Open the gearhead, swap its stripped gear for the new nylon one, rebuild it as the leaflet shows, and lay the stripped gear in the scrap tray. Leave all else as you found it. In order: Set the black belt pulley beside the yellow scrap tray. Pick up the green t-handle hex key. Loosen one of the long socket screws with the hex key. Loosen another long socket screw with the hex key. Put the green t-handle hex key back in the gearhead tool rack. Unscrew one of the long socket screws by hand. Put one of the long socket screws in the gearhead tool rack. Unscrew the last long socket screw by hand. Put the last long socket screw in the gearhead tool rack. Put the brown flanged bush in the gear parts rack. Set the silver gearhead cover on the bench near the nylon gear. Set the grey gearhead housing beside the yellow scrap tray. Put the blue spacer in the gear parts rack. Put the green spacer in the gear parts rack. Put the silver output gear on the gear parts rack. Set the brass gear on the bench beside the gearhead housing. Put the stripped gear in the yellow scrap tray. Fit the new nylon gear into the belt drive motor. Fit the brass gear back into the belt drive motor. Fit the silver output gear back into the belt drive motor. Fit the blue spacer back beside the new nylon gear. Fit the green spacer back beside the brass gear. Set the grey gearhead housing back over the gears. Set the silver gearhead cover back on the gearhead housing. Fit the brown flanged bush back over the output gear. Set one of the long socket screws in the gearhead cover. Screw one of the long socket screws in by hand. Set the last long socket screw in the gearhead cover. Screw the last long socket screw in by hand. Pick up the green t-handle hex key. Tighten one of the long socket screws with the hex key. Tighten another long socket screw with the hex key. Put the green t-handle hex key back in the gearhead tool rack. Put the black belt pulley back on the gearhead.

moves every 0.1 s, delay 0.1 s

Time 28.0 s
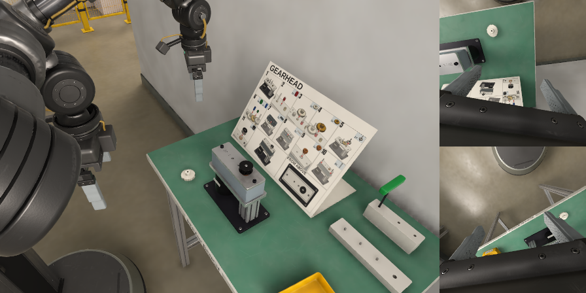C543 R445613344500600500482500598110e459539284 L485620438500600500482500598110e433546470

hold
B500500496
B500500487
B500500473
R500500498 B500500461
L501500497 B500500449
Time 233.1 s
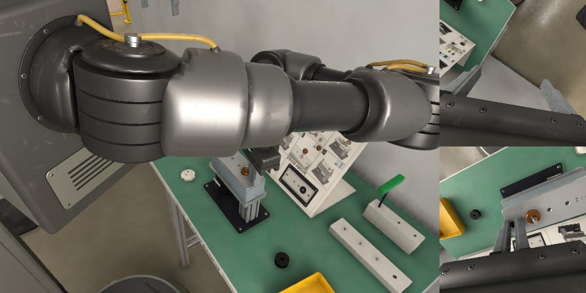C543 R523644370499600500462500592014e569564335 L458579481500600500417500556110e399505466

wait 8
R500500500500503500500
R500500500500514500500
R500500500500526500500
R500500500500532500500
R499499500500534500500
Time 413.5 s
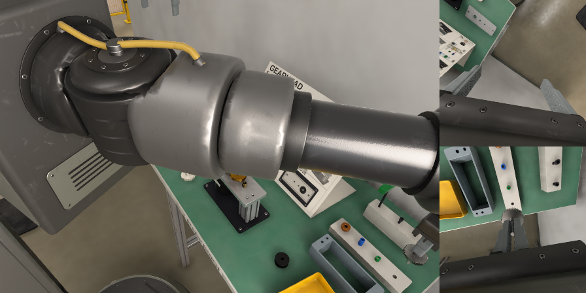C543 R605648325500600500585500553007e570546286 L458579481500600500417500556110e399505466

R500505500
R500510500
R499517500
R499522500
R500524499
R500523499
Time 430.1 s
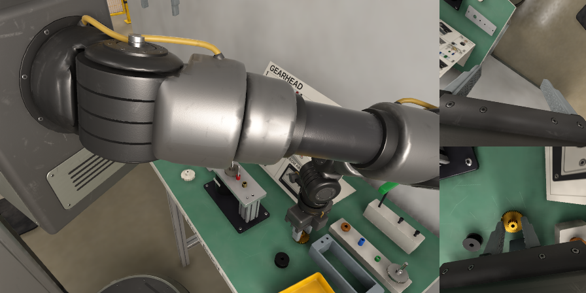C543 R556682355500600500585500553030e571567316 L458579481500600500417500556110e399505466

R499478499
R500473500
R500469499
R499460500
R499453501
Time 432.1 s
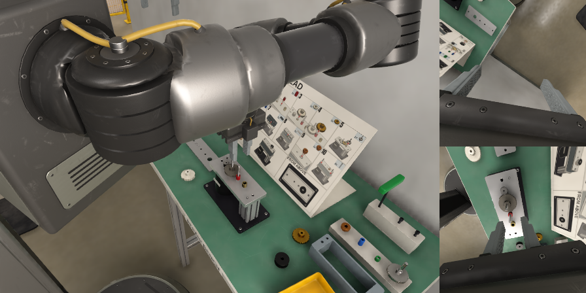C543 R513639388501600500585500553030e561546359 L458579481500600500417500556110e399505466

R492519505
R498521501
R500517500
R500512500
R499507500
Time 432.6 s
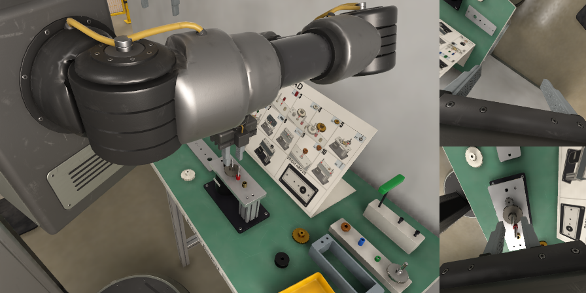C543 R510648390500600500585500552030e558553364 L458579481500600500417500556110e399505466

R499505500e499501501
R500504500
R500503500
hold
hold
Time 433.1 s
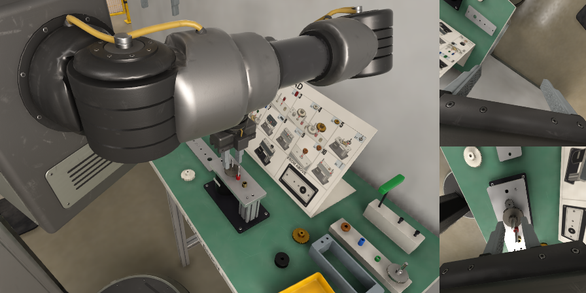C543 R510650391500600500585500553030e557554365 L458579481500600500417500556110e399504467

hold
R500501500
R500503501
R501505501
R500506501
R500506500
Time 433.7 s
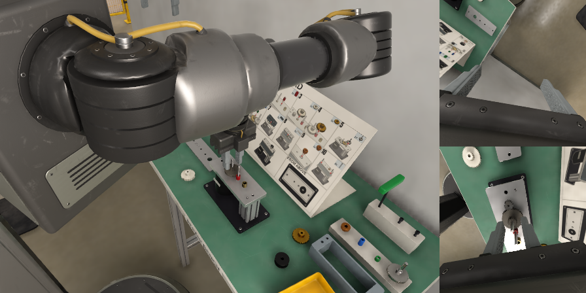C543 R510651391500600500585500553030e557555365 L458579481500600500417500556110e399504467

R500506500
R500505500
R500504500
R500503500
R500502500
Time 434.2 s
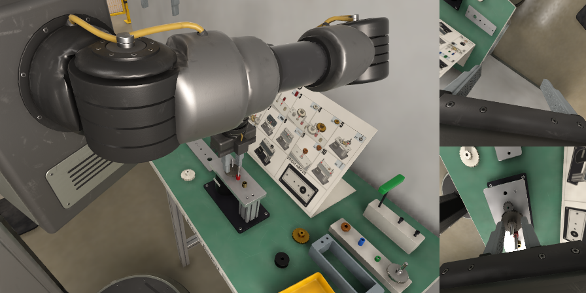C543 R510654391500600500585500553030e557557364 L458579481500600500417500556110e399504466

R500501500
hold
hold
R500502499500499500492
R499503499
hold
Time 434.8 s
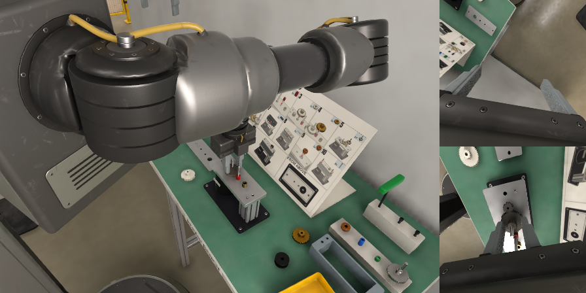C543 R510655391500600500585500553030e557558364 L458579481500600500417500556110e399504466

hold
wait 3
R500500500500500501478
hold
hold
hold
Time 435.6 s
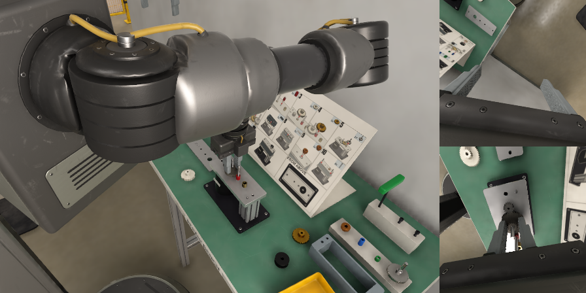C543 R510655391500600500585500553016e557558364 L458579481500600500417500556110e399504466

hold
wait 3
R501496500
R501491499
R501487499
R501486500500500499500
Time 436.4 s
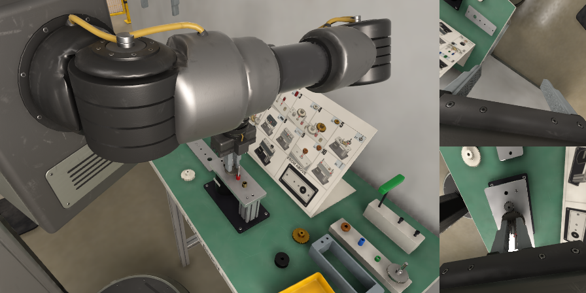C543 R510653391499600500585501553014e557557364 L458579481500600500417500556110e399504466

R501486500
R501486499
R501486499
R500486499
R500485499
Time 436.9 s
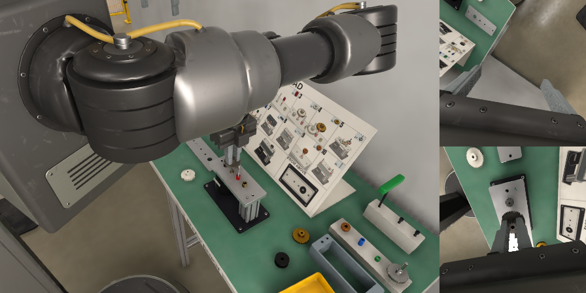C543 R510647391500600500585500553014e558552364 L458579481500600500417500556110e399504466

R500484499
R500480499e500477502
R500478497e500469501
R504481491e503472495
R508489482
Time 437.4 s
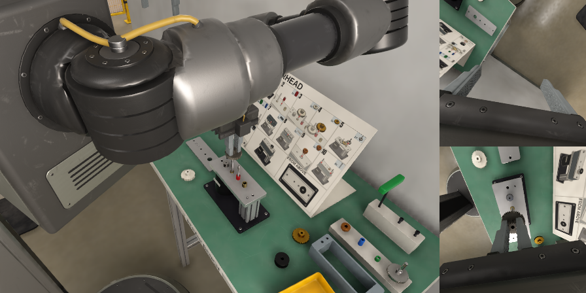C543 R510637390500600500585500553014e558543364 L458579481500600500417500556110e399504467

R515496471
R521501461
R524503453
R525503449
R524502448
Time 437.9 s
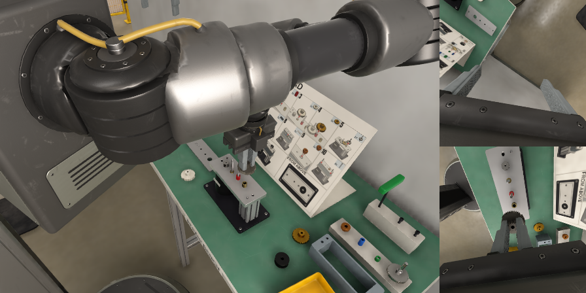C543 R519636373500600500585500553014e566540350 L458579481500600500417500556110e399505466

R524502448
R523502448e513503430
R525503446e508496427 Le500501500
R525504445e502489426
R524504447e496498419
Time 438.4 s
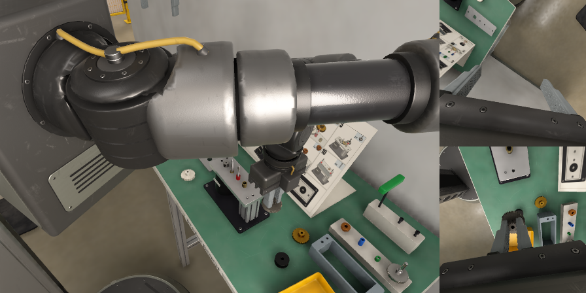C543 R531637346500600500585500553014e574542316 L458579481500600500417500556110e399506466

R523506448e487515410
R523504449
R524505450
R524507452
R520519458e470509444
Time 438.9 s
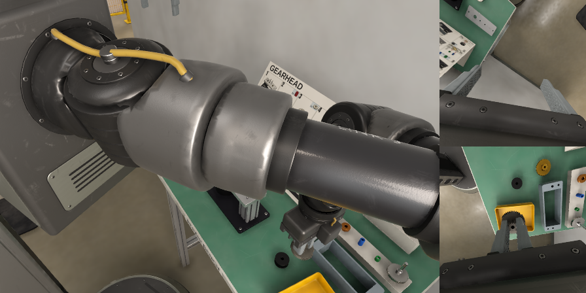C543 R543640320499600500585500553014e565547272 L458579481500600500417500556110e399505466

R517532464e479503466
R512545476e494500491
R509552486e507502511
R505554495e516508525
R501553499e516514531
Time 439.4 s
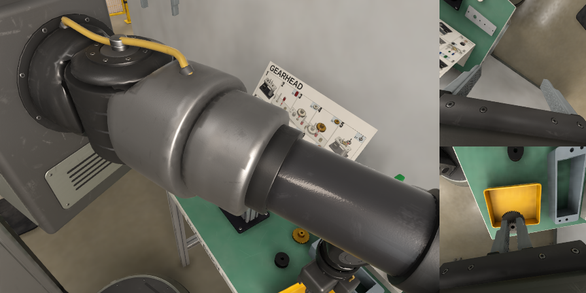C543 R549660307500600499585501553014e558550260 L458579481500600500417500556110e399505467

R499543501e511518525
R497532501
R498520500
R499513501
R500507500
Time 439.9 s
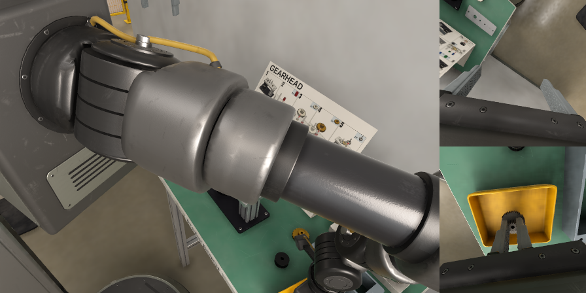C543 R549677306500600500585500553014e564557271 L458579481500600500417500556110e399505466

R500506501
R499504500
hold
hold
hold
R500500500
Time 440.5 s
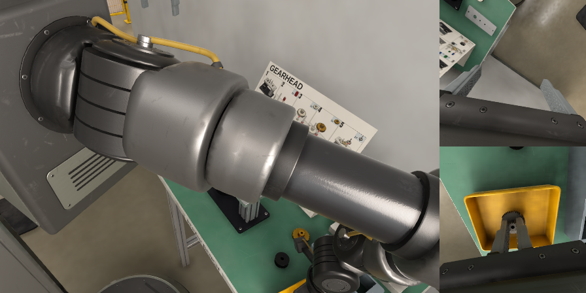C543 R549679307500600500585500553014e564558273 L458579481500600500417500556110e399505466

R500502500
R500503500
R500504500
R500504500
R500504500
R500503500
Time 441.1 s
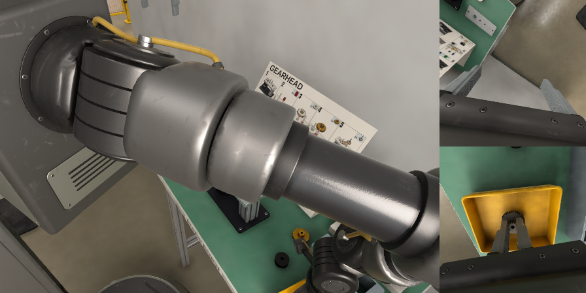C543 R549681307500600500585500553014e564559274 L458579481500600500417500556110e399505466

R499503500
R499503499
R500504500
R500504500
R500500500
